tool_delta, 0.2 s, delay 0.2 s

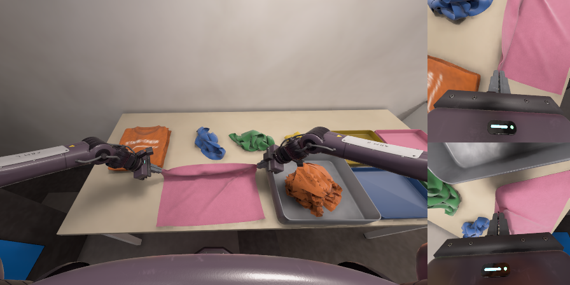R 218 624 376, -40 89 20, -16 14 -98, 2. L -258 633 357, 40 88 24, 27 14 -95, 1. Base. Head 0 50. Camera 755, 0 77 64, 100 0 0

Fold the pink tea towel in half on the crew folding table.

R497534475498483474498 L502541471500518525499 B500500500
